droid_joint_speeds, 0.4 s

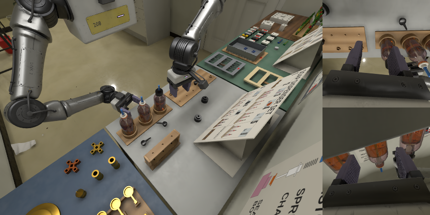R joints 44 43 -115 120 -65 -85 -68, 370 -135 68, 97 26 0, -26 97 1, 74. L joints 93 17 -108 93 93 -73 -116, 513 19 176, -1 0 -100, -21 -98 0, 52. Torso joints 375. Base. Camera 789 -329 608, -47 41 -78, 69 73 -3

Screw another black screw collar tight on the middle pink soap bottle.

[0.00, 0.01, 0.00, -0.01, -0.01, 0.01, 0.01, 0.21, -0.30, -0.07, -0.11, -0.69, -0.04, 0.19, 0.13, 0.45, 0.003, 0.000, 0.000, 0.000]
